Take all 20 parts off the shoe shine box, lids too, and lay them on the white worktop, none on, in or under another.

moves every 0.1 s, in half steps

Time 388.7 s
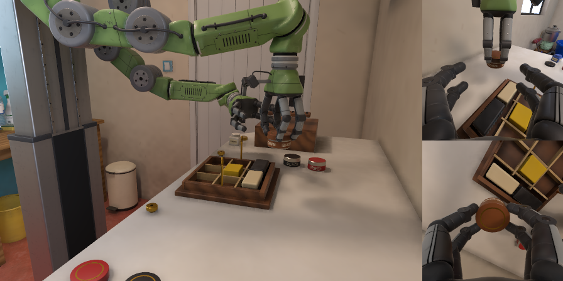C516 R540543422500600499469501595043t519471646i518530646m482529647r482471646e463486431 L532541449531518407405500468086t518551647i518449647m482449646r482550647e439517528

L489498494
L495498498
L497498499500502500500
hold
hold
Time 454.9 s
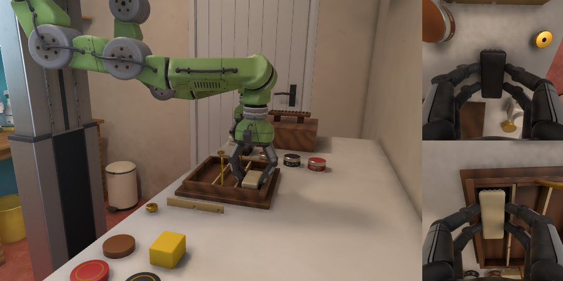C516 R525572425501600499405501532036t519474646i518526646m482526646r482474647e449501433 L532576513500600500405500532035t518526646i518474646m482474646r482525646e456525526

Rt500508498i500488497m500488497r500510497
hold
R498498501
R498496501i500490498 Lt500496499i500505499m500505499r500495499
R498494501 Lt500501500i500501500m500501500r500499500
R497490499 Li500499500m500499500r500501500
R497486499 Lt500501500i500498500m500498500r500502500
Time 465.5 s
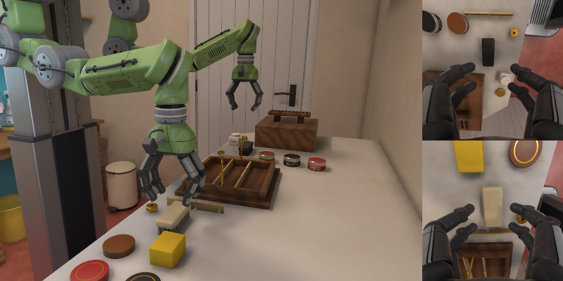C516 R479567387501600500405501532056t519464646i518536647m482535647r482464647e413505426 L529542516500600500405500532055t518536647i518464646m482464646r482535647e457505527

R500478506t500503500i500497500m500497500r500503500
R505456511t500509500i500491500m500491500r500509500
R508432519t500512500i500488500m500488500r500512500e509490501
R514422529t500511500i500488500m500489500r500512500e515494500 Le502500499
R532432545t500503499i500494499m500494499r500506499
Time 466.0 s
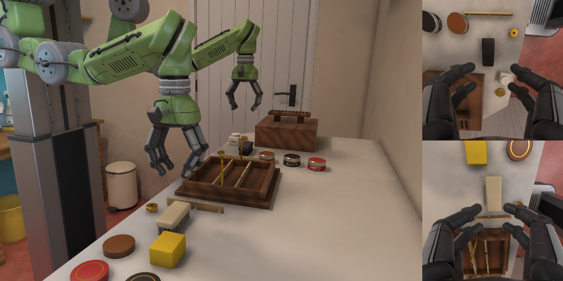C516 R482552392501600499405501532030t519477646i518523647m482524647r482477647e414504427 L529542516500600500405500532055t518536647i518464646m482464646r482535647e457505527

R546452559t500501500i500499500m500499500r500501500
R551476568t500502500i500498500m500498500r500502500
R553490571t500506499i500493498m500493498r500507498
R556496572t500499500i500499500m500500501r500500501
R557498572t500502499i500495499m500496499r500504499
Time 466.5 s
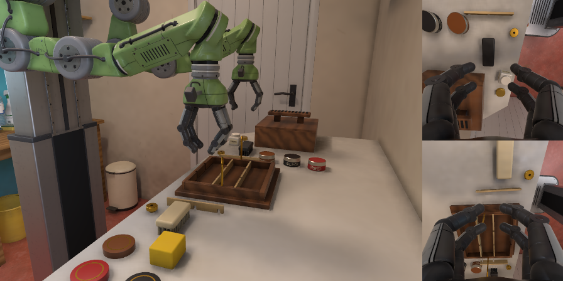C516 R495548409500600499405500532023t519480646i518519645m482519646r482481646e423501430 L529542516500600500405500532055t518536647i518464646m482464646r482535647e457505527

R558498573t500499501i500502501m500502501r500498501
R556500574
R556502572
R559504569
R559506569
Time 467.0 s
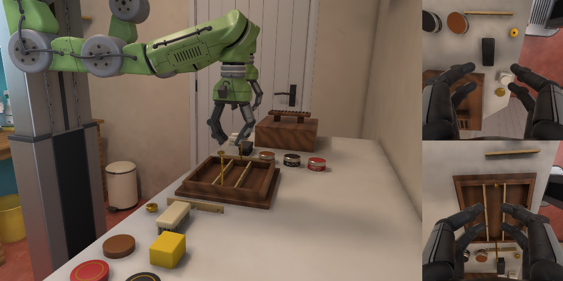C516 R513548430500600499405500532025t519479647i518520646m482521647r482479647e436500435 L529542516500600500405500532055t518536647i518464646m482464646r482535647e457505527

R556514568
R541540552
R524566533
R509572518
R499564507
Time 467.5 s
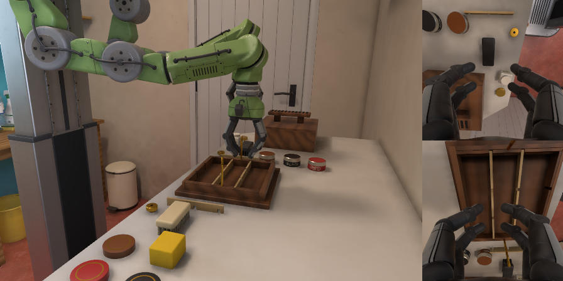C516 R521562441499600500405500532026t519479647i518520646m482521647r482479647e445503440 L529542517500600500405500532055t518536647i518464646m482464646r482535647e457505527

R496550500
R497536497
R497520497
hold
hold
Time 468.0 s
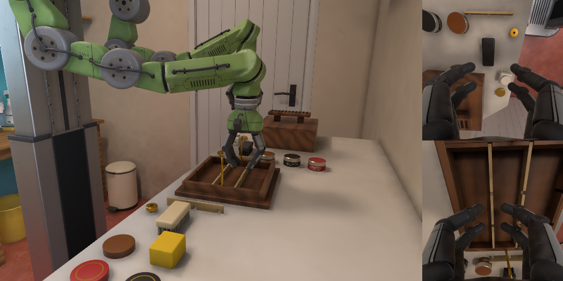C516 R521569441500600500405500532026t519479647i518521646m482521647r482479647e444507440 L529542516500600500405500532055t518536647i518464646m482464646r482535647e457505527

hold
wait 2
R497502497
R497506497
R497510497
R497510499
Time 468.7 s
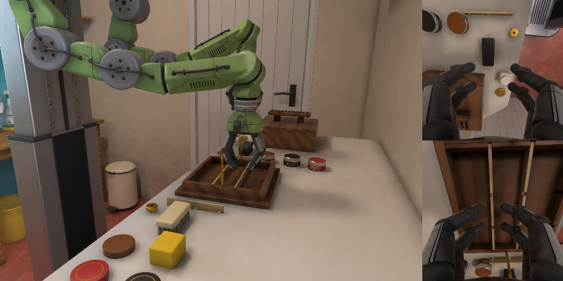C516 R521570440501600500405501532026t519479647i518520646m482521647r482479647e444507440 L529542517500600500405500532055t518536647i518464646m482464646r482535647e457505527

R497510499
R496510500
R496510500
R497508499
R497508499
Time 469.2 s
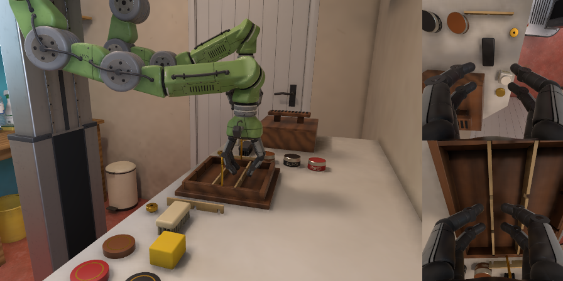C516 R521573440501600500405501532026t519479647i518521646m482521647r482479647e444508440 L529542517500600500405500532055t518536647i518464646m482464646r482535647e457505527

R497510499
R499510498
R499508498
hold
hold
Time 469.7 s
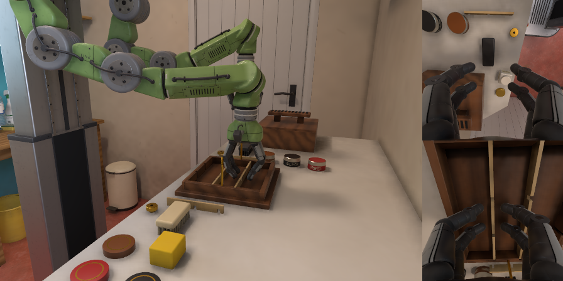C516 R521576440500600500405501532026t519479647i518520646m482521647r482479647e444509440 L529542517500600500405500532055t518536647i518464646m482464646r482535647e457505527

hold
Rt500505500i500496500m500495500r500505500
hold
Rt500505500i500495500m500495500r500505500
Rt500505500i500495500m500495500r500505500
Rt500505500i500496500m500495500r500505500
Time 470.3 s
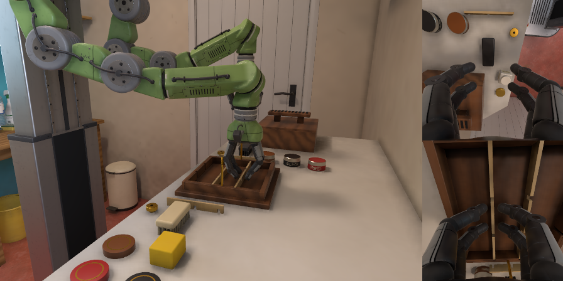C516 R521576440501600500405501532014t519485647i518515646m482515647r482485647e444509440 L529542517500600500405500532055t518536647i518464646m482464646r482535647e457505527

Rt500505500i500495500m500495500r500505500
Rt500505500i500495500m500495500r500505500
Rt500505500i500495500m500495500r500505500
Rt500505500i500495500m500495500r500505500
Rt500501499i500499499m500498499r500502499
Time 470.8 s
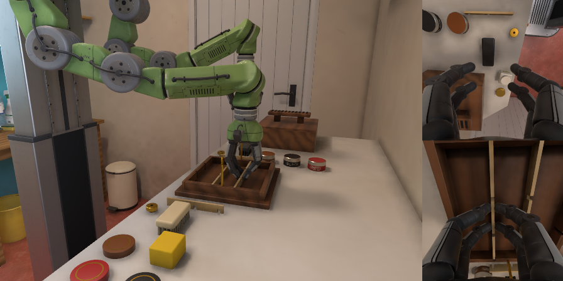C516 R521576440501600500405501532002t519492647i518510647m482510647r482491647e444509440 L529542517500600500405500532055t518536647i518464646m482464646r482535647e457505527

Rt500504498i500494497m500493497r500506497
Rt500508496i500489495m500488494r500511495
Rt500510495i500487494m500486493r500513494
hold
Rm500487494
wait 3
R497494499
R498490501
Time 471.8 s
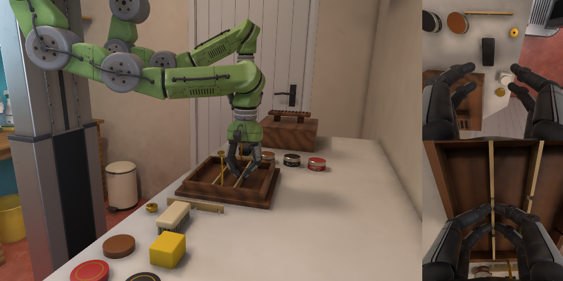C516 R521575440501600500405501532000t519493646i518509646m482509646r482492646e444509440 L529542517500600500405500532055t518536647i518464646m482464646r482535647e457505527

R498490501
R497490499
R497488499
R499486498
R500486500
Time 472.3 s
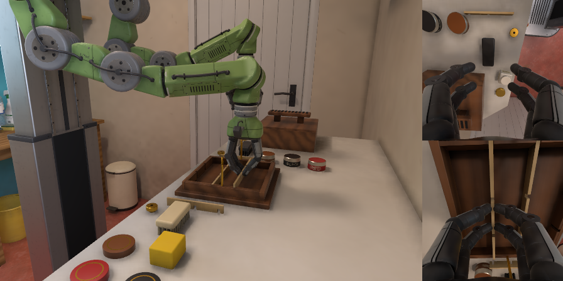C516 R521573440501600500405501531000t519493646i518509646m482509646r482492646e444508440 L529542516500600500405500532055t518536647i518464646m482464646r482535647e457505527

R499486498
R497486499
R497486499
R497486499
R497488499
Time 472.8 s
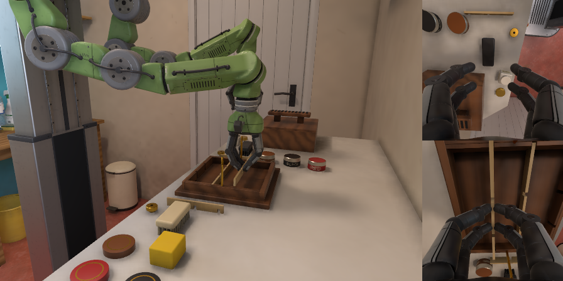C516 R522570440501600500405501532000t519493646i518509646m482509646r482492646e444507440 L529542516500600500405500532055t518536647i518464646m482464646r482535647e457505527

R497488499
R497488499
hold
hold
hold
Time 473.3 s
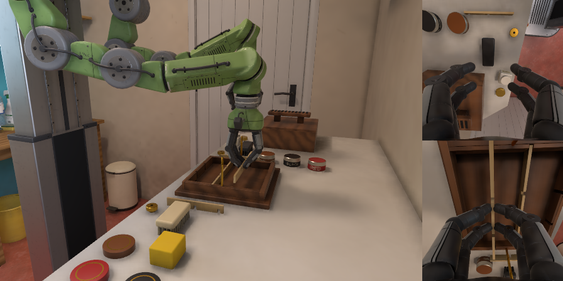C516 R521568440501600500405501532000t519493646i518509646m482509646r482492646e444506440 L529542517500600500405500532055t518536647i518464646m482464646r482535647e457505527

R499480498
R499460498
R500440494
R499432487
R504436468
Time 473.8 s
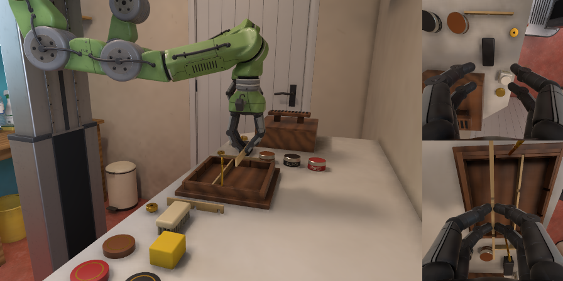C516 R522555438501600500405501532000t519493646i518509646m482509646r482492646e445502439 L529542517500600500405500532055t518536647i518464646m482464646r482535647e457505527

R507454448
R509474432
R507490422
R505498418
R501502418
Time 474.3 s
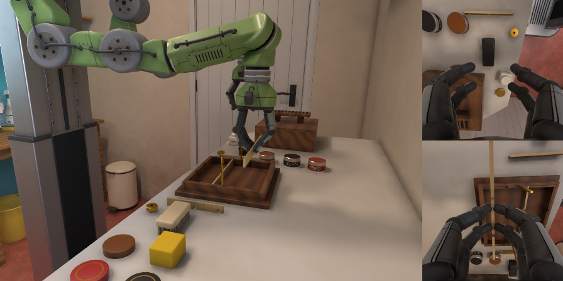C516 R525551421500600500405500532000t519493646i518509646m482509646r482492646e449497431 L529542516500600500405500532055t518536647i518464646m482464646r482535647e457505527

R497502419
R493502421
R487506421
R482512423
R480516424
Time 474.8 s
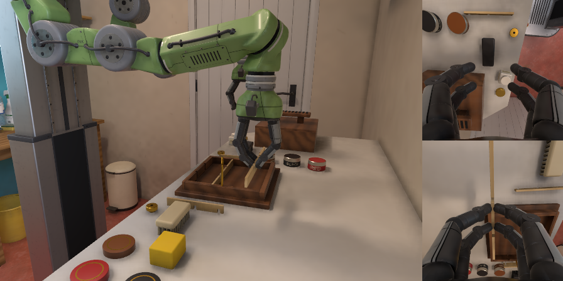C516 R523553398500600500405500532000t519493646i518509646m482509646r482492646e449496421 L529542516500600500405500532055t518536647i518464646m482464646r482535647e457505527

R478518425
R475520424
R473522424
R475522424
R479528428
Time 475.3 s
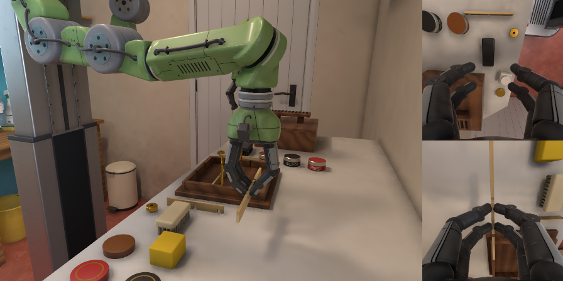C516 R517559377500600500405500532000t519493646i518509646m482508646r482492646e448496412 L529542516500600500405500532055t518536647i518464646m482464646r482535647e457505527

R484544446
R488562466
R491566484
R493556494
R496544500e505504496
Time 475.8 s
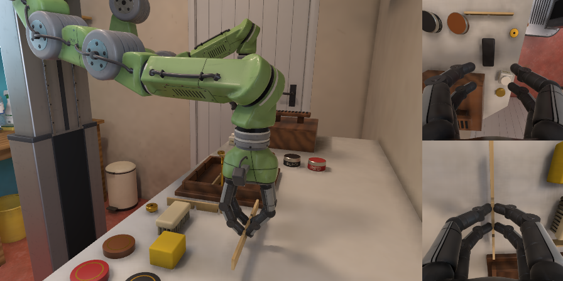C516 R515575370500600500405500532000t519493646i518509646m482508646r482492646e448499407 L529542516500600500405500532055t518536647i518464646m482464646r482535647e457505527

R498530501
R500514500
hold
hold
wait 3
R497498503
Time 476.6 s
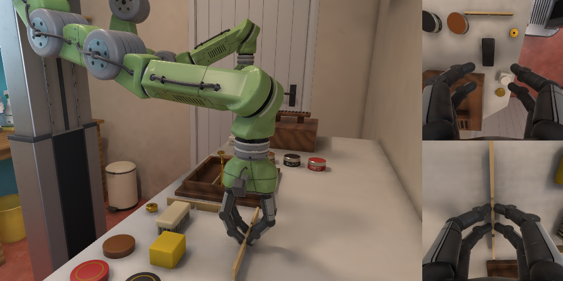C516 R515578370501600500405501532000t519493646i518509646m482508646r482492646e449499406 L529542516500600500405500532055t518536647i518464646m482464646r482535647e457505527

R497500503
R497502503
hold
R498500501
R498500501
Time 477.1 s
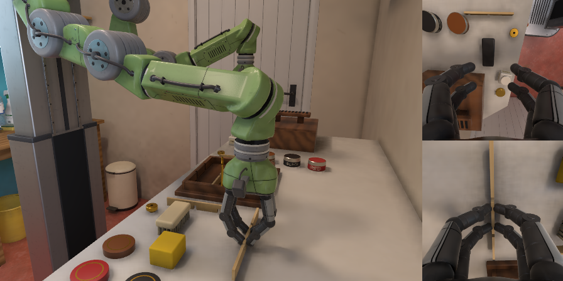C516 R515578370501600500405501532000t519493646i518509646m482508646r482492646e449499407 L529542516500600500405500532055t518536647i518464646m482464646r482535647e457505527

R498502501
R498502501
R496504502
R497504503
hold
